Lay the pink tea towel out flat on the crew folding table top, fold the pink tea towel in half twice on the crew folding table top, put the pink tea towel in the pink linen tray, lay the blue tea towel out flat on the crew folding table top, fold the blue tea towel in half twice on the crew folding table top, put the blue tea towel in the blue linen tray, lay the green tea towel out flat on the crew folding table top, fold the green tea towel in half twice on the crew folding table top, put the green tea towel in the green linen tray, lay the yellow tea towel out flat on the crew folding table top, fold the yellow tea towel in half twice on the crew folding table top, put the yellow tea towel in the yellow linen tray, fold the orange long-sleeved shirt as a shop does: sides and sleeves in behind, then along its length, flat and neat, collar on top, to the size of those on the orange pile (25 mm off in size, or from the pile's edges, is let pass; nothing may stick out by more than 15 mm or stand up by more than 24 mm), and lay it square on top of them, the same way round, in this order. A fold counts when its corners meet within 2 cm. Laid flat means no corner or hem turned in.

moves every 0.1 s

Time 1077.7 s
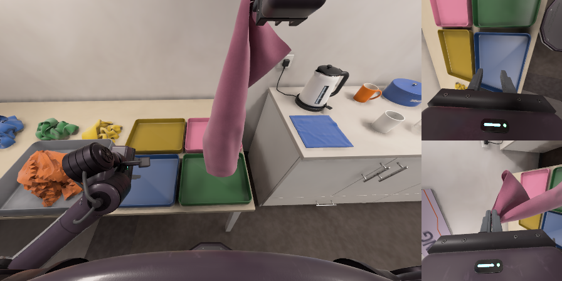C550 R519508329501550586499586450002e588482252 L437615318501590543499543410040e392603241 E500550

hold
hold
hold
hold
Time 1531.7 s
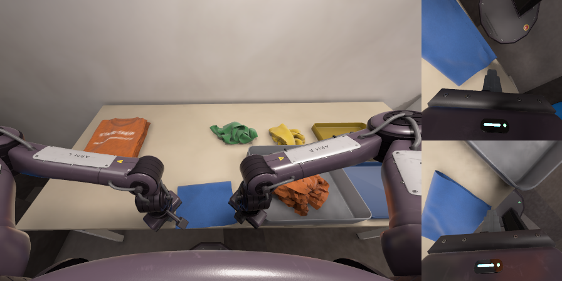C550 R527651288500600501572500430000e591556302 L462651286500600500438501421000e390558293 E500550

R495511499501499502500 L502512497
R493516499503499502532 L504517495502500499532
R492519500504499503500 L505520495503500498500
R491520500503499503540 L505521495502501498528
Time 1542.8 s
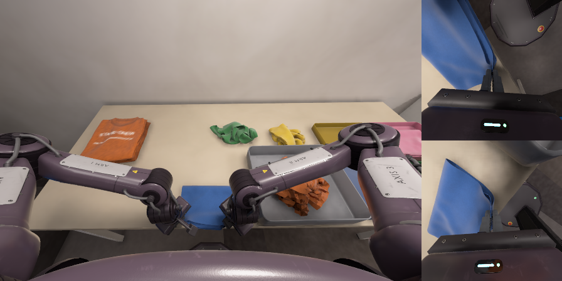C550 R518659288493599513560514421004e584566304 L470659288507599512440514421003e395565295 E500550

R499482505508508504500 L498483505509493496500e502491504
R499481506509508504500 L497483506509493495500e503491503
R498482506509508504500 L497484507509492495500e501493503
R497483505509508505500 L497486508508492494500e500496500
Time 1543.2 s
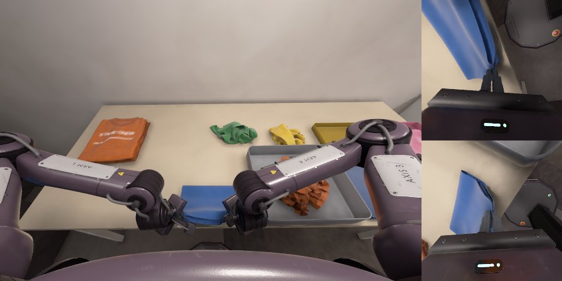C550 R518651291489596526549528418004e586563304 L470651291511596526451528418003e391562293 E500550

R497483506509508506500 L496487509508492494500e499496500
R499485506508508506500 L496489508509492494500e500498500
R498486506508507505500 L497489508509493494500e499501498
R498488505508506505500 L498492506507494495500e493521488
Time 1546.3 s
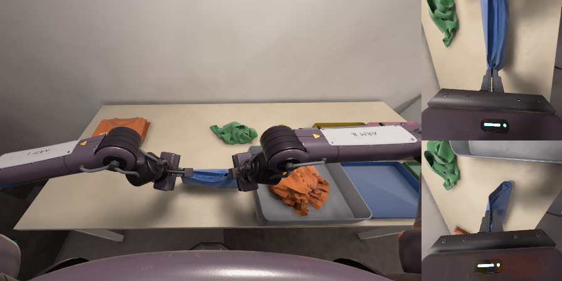C550 R520626320480588543516546413004e603548294 L471626321521588543484546413003e381562282 E500550

R500478529502504503500 L498480529503497497500e510492514
R500479528503504503500 L497479528503496496500e509493512
R499478527504504504500 L497478527503496496500e508492512
R499478525504504504500 L498479525504496495500
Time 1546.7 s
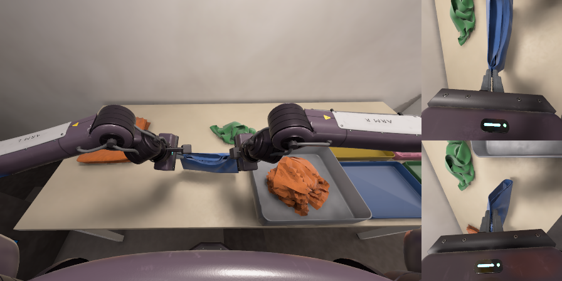C550 R520615334476585548508551414004e605545291 L471615335524585548492550414003e381559282 E500550

R500479523503504504500 L499481523504496495500
R500482520503504504500 L498483520504497496500
R500487514503503503500 L498488514503498497500
R500492508 L498493508
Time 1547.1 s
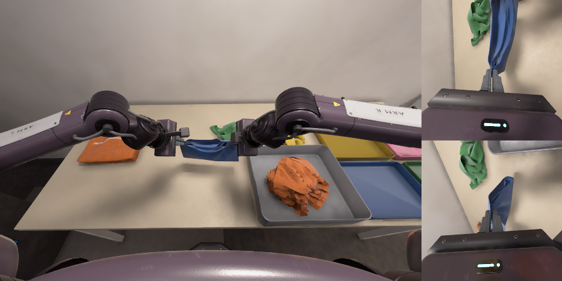C550 R520608343474581552501554416004e607543290 L472608343527581552499555416003e381557282 E500550

R499496503501501500500
L498500501
hold
hold
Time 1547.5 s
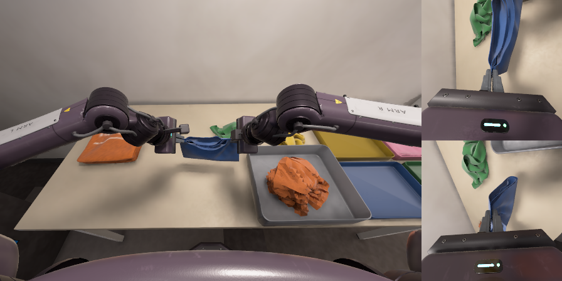C550 R520606344473581553500555416004e607543290 L472607345527581553499555417003e381557283 E500550

hold
hold
hold
hold
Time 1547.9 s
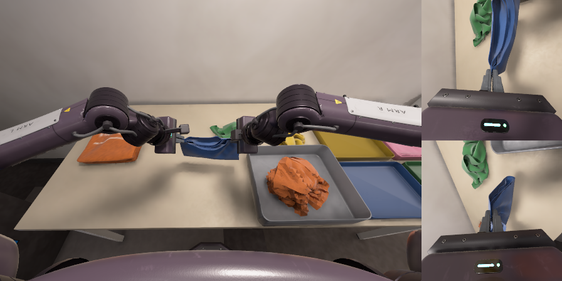C550 R520606344474581553500555416004e607543290 L472607345527581553499555417003e381557283 E500550

hold
hold
hold
hold
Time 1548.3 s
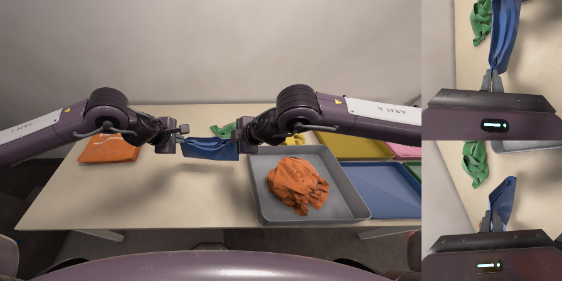C550 R520606344474581553500555416004e607543290 L472607345527581553499555417003e381557283 E500550

hold
hold
hold
hold
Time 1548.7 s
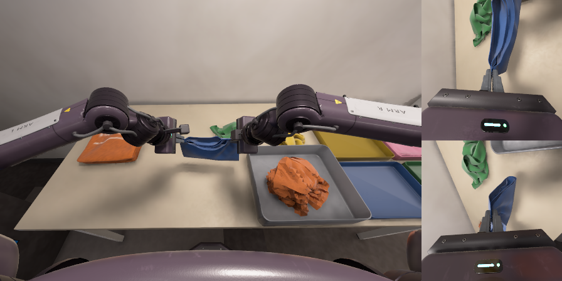C550 R520606344474581553500555416004e607543290 L472607345527581553499555417003e381557283 E500550

hold
hold
R500498499e508497491 L497499499
R500492499e508490491 L497493499e508489510
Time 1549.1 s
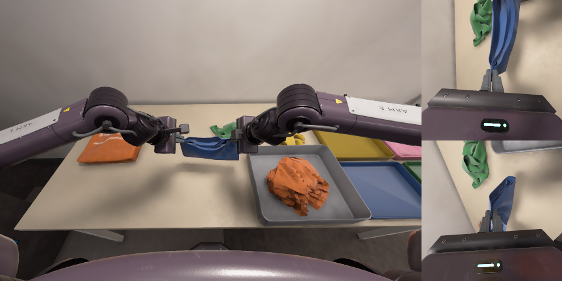C550 R520606344474581553500555416004e607543290 L472606345527581553499555417003e381557282 E500550

R499484499e508484492 L498484498e508481510
R499478498e508479492 L498478498e509476511
R499474498e508477491 L498475499500499500500e509475512
R499473499e508477491 L497475499e509475512
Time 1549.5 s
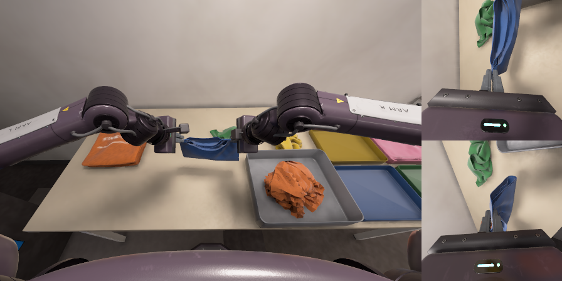C550 R520606344474581553500555417004e606542290 L472606345527581553499555417003e381557283 E500550

R499479499e508482491 L497480499e509479511
R499482499e508483491 L498482499e509480511
R499483500e509482491 L498484500e509479511
R499489499e509487491 L498490499e509483511
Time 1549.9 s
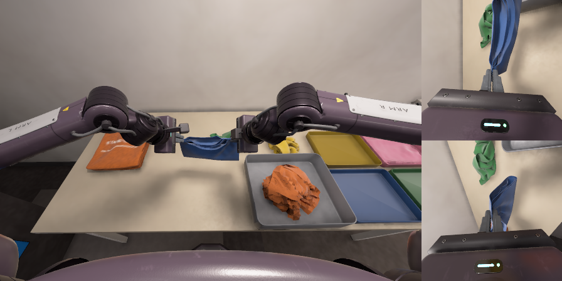C550 R520606344474581553500555416004e606543290 L472606345527581553500555417003e381558283 E500550

R499498498
L497501499
hold
hold
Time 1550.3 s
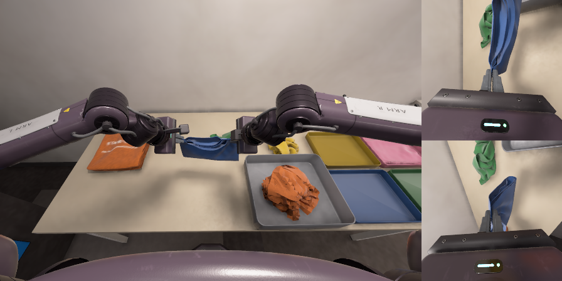C550 R520606344474581553500555416004e606542290 L472607345527581553499555416003e381557282 E500550

hold
hold
B500499500
B499495500
B498491500
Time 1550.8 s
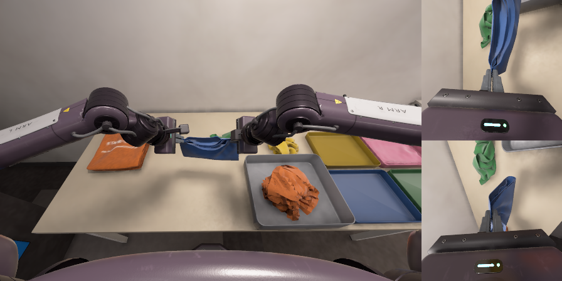C550 R520606344474581553501555416004e607542290 L472607345527581553500555416003e381557282 E500550

B497486500
B497481500
B496476500
B495472499
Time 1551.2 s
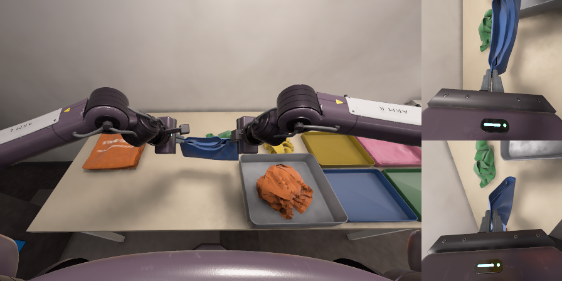C550 R520606344474581553500555416004e609543289 L472607345527580553500555417003e383557282 E500550

B494468499
B494464500
B493461500
B492457499
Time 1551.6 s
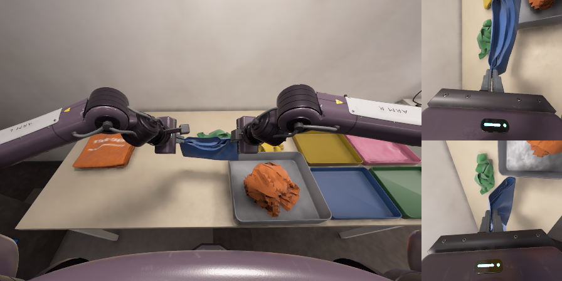C550 R520606344474581553500555416004e607543290 L472607345527581553499555417003e381557283 E500550

B491453499
B491450500
B491447499
B490444499
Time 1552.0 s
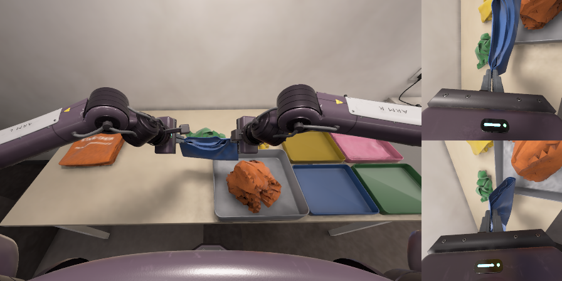C550 R520606344474581553500555416004e607543290 L472607345527580553499555417003e381557283 E500550

B489442499
B489440499
B489439499
B489437500
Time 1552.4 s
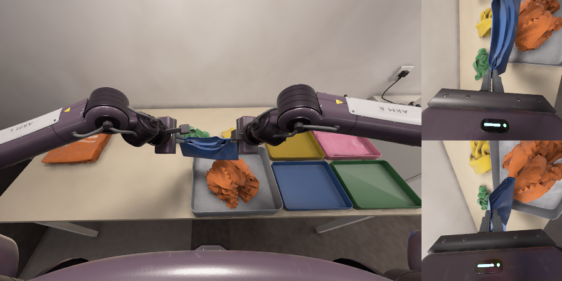C550 R521606344474581553501555416004e609542289 L473607345527580553500555417003e384556283 E500550

B488436500
B488435499
B488433498
B488432499
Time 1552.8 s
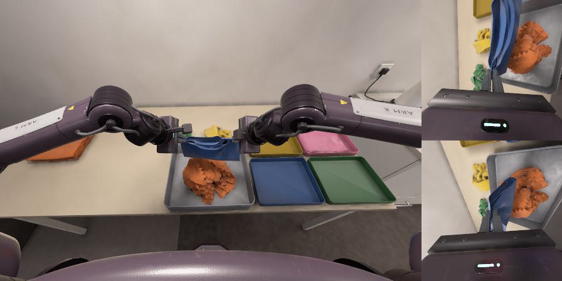C550 R521606344473580553500555416004e606542288 L473606345526581553499555417003e381556284 E500550

B488434500
B488436500
B488437499
B488437498
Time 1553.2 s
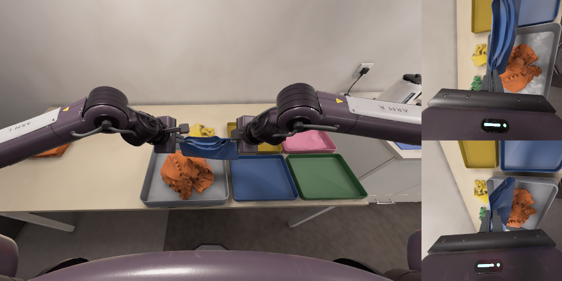C550 R520605344474581553501555417004e608542290 L472606345527580553500555417003e382556283 E500550

B489437499
R501501500 B489439499
B490442499
B490445499
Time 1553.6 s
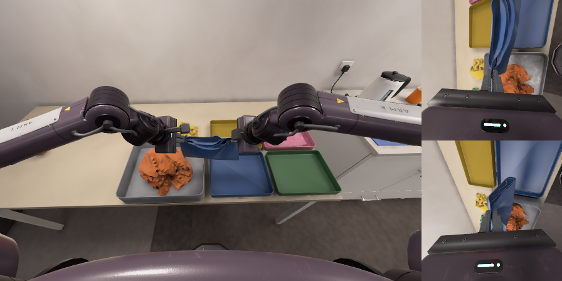C550 R520606344474581553500555416004e610542288 L472606345526581553499555416003e385556283 E500550

B490447500
B491450500
B492453499
B492456499
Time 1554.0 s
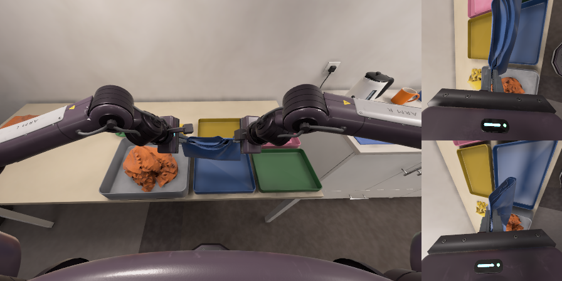C550 R523606344474581553500555417004e612542287 L475606344527580553499555417003e386555285 E500550

B492459499
B493464500
B494468500
B495473500
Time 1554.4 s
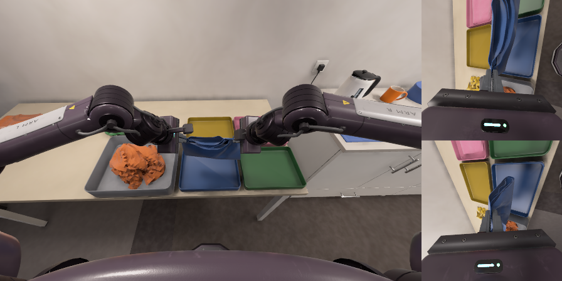C550 R523606344474581553500555416004e613542287 L475606344527581553499555417003e387555284 E500550

B496477500
B497481500
B498485500
B498490500
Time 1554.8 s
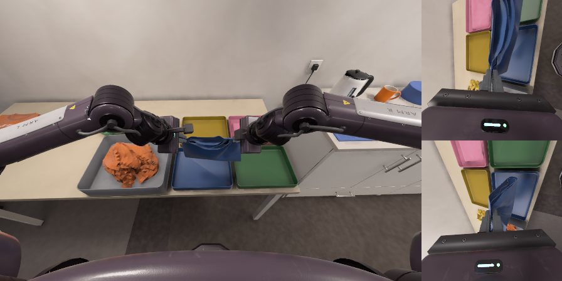C550 R523606344474581553500555416004e612542287 L475606344527581553499555417003e386555285 E500550

B499495500
hold
hold
hold
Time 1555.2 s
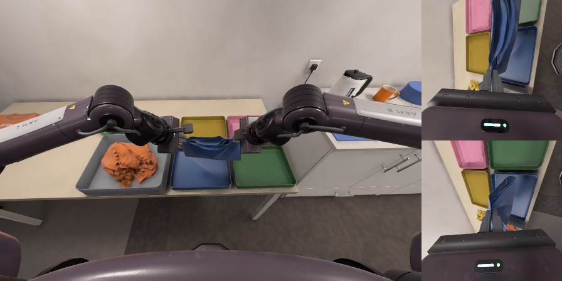C550 R523606344474581553501555416004e612542287 L475606344527580553499555417003e387555285 E500550

hold
hold
hold
R500499499500500500500 L500499499500500500500
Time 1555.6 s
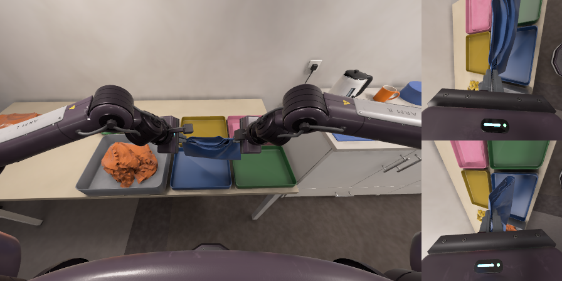C550 R523606344474581553501555416004e612542287 L475606344527580553499555417003e387555285 E500550

hold
hold
hold
R501499498
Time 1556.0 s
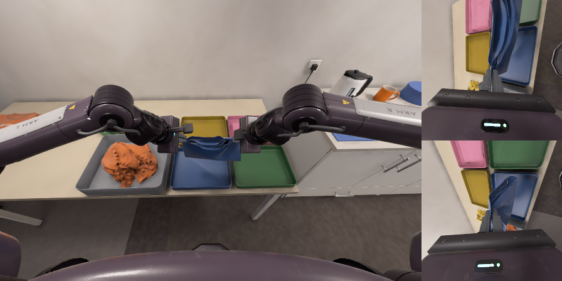C550 R523606344474581553501555416004e612542287 L475606344527581553499555416003e387555285 E500550

L500499498
hold
hold
hold
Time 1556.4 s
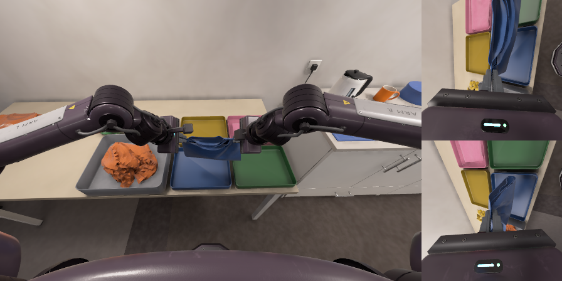C550 R523606344474581553501555416004e612542287 L475606344527581553499555416003e387555285 E500550

hold
hold
hold
hold
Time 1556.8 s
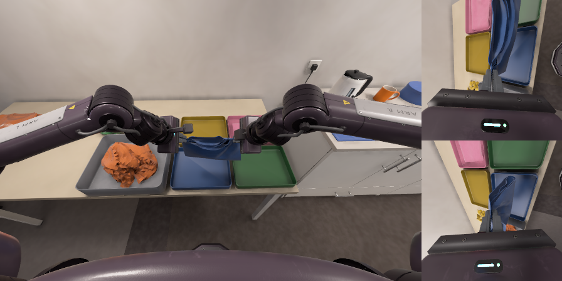C550 R523606344474581553501555416004e613542287 L475606344527581553499555416003e387555285 E500550

hold
R498502502 L497502501
R495506506501501500500 L494506505501499500500
R491513512502501500500 L489512511502498500500
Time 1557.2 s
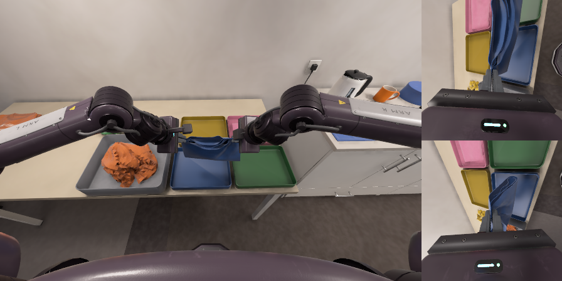C550 R522606345474581553501555416004e611543288 L474607345527581553499555417003e386556284 E500550

R487519518502501501500 L484517516502497500500
R483522522503502501500 L480520520503496499500
R482522523503502501500 L479521521503496499500
R483523522504502500500 L480522521503497500500
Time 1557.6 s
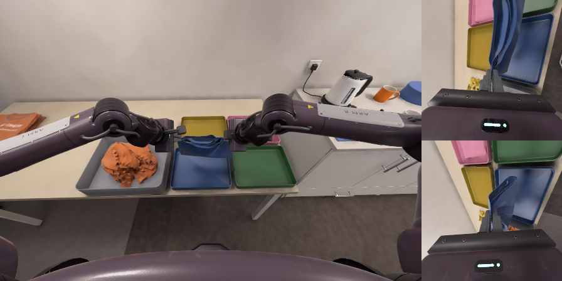C550 R515616355474579556498558418004e605548295 L467616354525578557504558418003e383560279 E500550

R486524521505501500500 L483522520504497500500
R492525519506501499500e485512510 L488524518505497501500
R497525518507502498500e488511509 L494525516506498502500
R501525518508502498500e490513506 L498526515507498503500
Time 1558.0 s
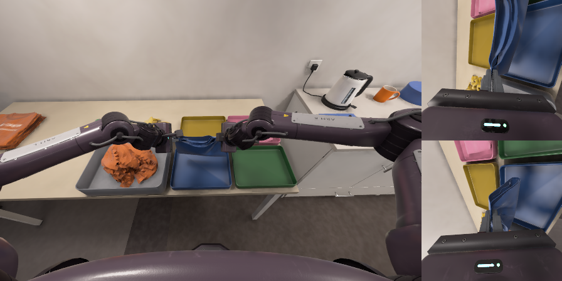C550 R510627364476574562498564423004e598553300 L462627362523575562505563422003e383564277 E500550

R502526518509502498500e490514505 L498527515508499503500
R502526516509501497500 L499527514507499504500
R502525513507501496500 L499525512506499504500
R502524508506500496500 L498523507505500504500
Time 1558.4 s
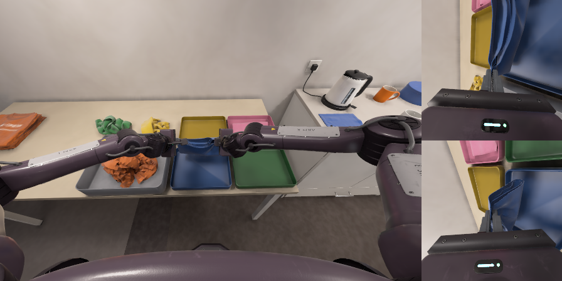C550 R510639371479568570500572431004e594559302 L462639368519570569503570428003e386570279 E500550

R502523504505499496500 L498521503504501505500
R502521502503498495500 L499521500503502505500
R502521500502498494500 L499521499503503506500e507505506
R501520497500496493500 L498520496501504507500
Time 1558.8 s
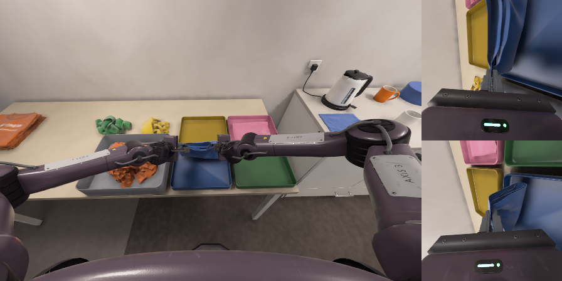C550 R510647373481566573506575434004e589563303 L462647369517568571496572431003e388573280 E500550

R502518494498495493500 L499517494499505507500
R502516492497494493500e491500504 L499516492498505508500
R503514491497494492500 L499513491498505508500
R502510492497495493500 L499509493499504506500
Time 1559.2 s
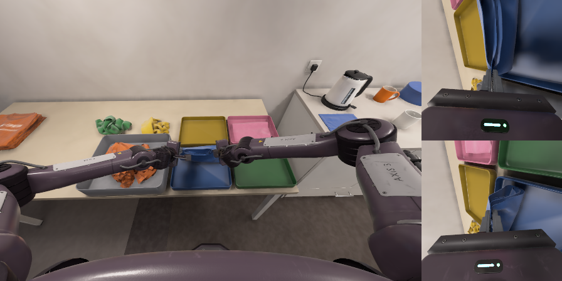C550 R510656370482570569521571433004e586563305 L461656367514572568482570431003e390574281 E500550

R502506494498497496500 L499506495499503503500
hold
L500500498500500501500
R502500499 L500499499
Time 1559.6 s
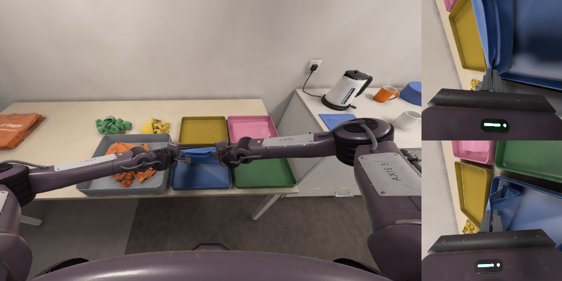C550 R510658369483572567525569432004e585563305 L461658366515573567478569431003e390574282 E500550

hold
hold
hold
R502500497499499499500 L500501497499500501500
R502502494498498498500 L500503495498502502500
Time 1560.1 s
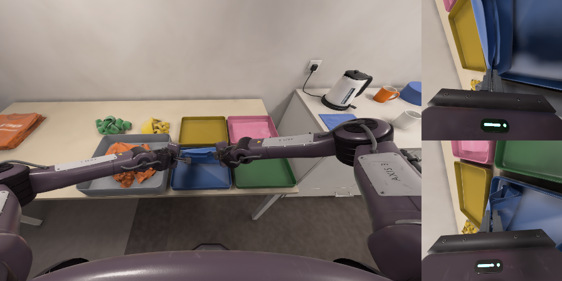C550 R510658369483573567525569432004e585563305 L461658366514573567478568431003e390574282 E500550

R502506489496497496500 L500506490496504503500
R502510484494495495500 L500510486494505504500
R502512481492494495500 L500512483492506505500
R502513479492494495500 L500512481491506506500
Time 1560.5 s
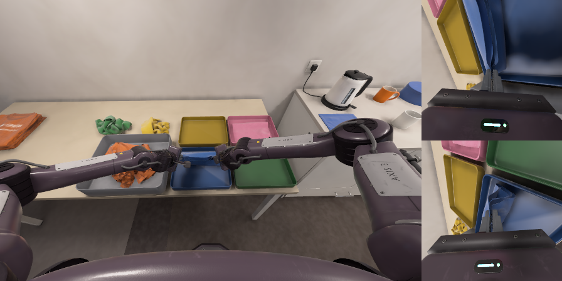C550 R510663363483579558535560428004e585564305 L462662360515579559469561427003e390574282 E500550

R502513480491494495500 L500512482491506505500
R502513481491493495500 L501512483491506505500
R501511482490493495500e491499504 L500511484490506504500
R502511484489494496500e490499504 L500510484489506504500
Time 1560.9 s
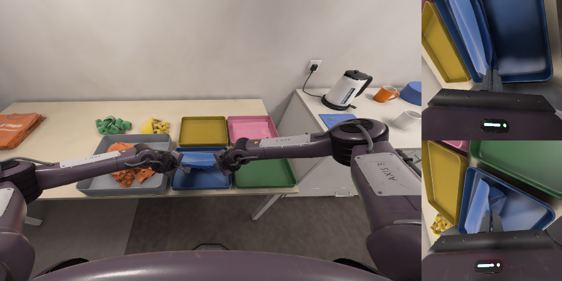C550 R510668354483588545546547425004e583564306 L462668353514588546458548423003e392574284 E500550

R501510486489495496500 L500510485489506504500
R500510485489494496500 L501511486489506503500
R501510485489495498500 L501511487489505502500
R501509487489496500500 L501508488489504501500
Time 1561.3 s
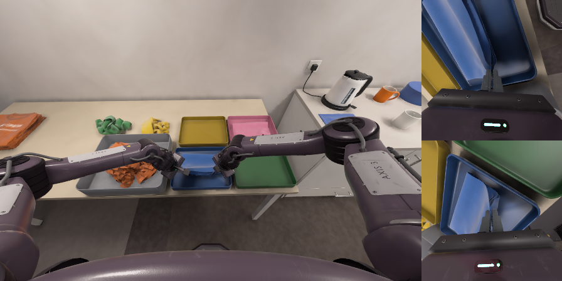C550 R511673348485595529554532422004e580564307 L462673347514594530449533420003e395575287 E500550

R501507490490497503500 L501506490489503499500
R501505493491498506500 L500504493490501497500e508499508
R502504494491499509500 L500503495491500496500
R501504495491500509500 L500502495491500496500
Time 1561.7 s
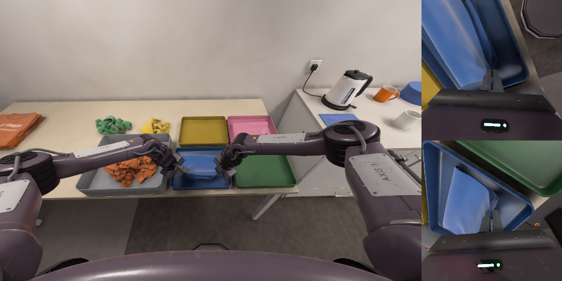C550 R511676345476596514554525420004e582566306 L462675344518597515448522417003e398575290 E500550

R501504495491500509500 L501502495491499495500
R501504495490500509500 L500502495491499495500
R501504495490500509500 L500501496491499495500
R500504495491499509500 L500501496491499496500
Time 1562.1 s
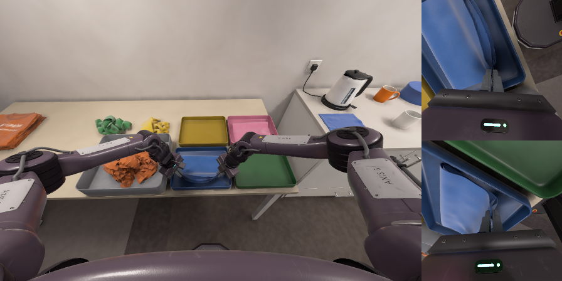C550 R511678343463593500551520417004e584569304 L462676343526597502451515414003e400576291 E500550

R500503496494499507500 L500502496493500497500
R501503496496499504500 L500502496495501499500
R501503496500498499500 L500503497499503502500
R500504498504497495500 L500504497502504505500
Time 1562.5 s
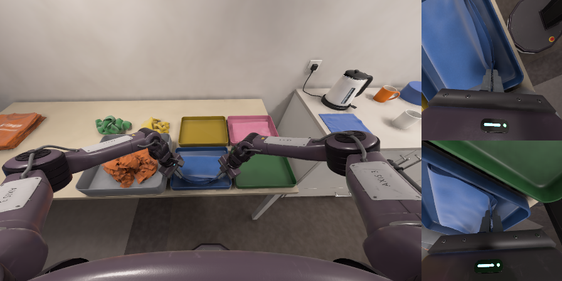C550 R510680342458590494552519416004e584571303 L462678341528596494450509414003e402576293 E500550

R500504498507497492500 L500505497504505507500
R501504498509497491500 L500505498505505507500
R501504498509496491500e489494506 L501505498506505507500
R501504499509496491500 L501505497506506508500
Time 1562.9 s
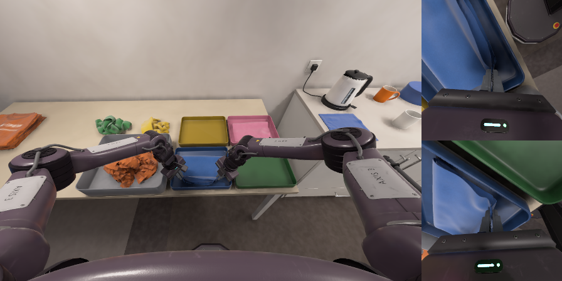C550 R510682342469595503558522422004e581569305 L462680341518598499442510419003e404576294 E500550

R501503500509497491500 L500505498505506508500
R501504498507497492500 L500504499504505507500
R501503499505497494500 L500503499503503505500
R501502499503498496500 L500502498502502503500
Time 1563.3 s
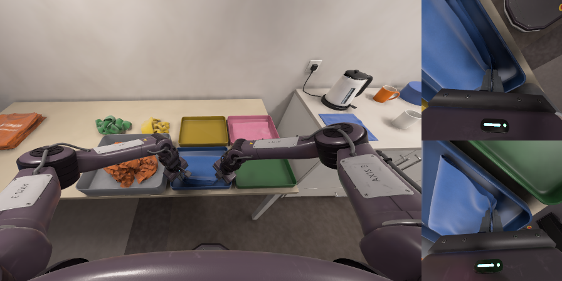C550 R510683342479597513564524427004e578568307 L462682341508600505436509424003e407577296 E500550

hold
hold
hold
hold
R501501499500500499515 L500501499500500500515
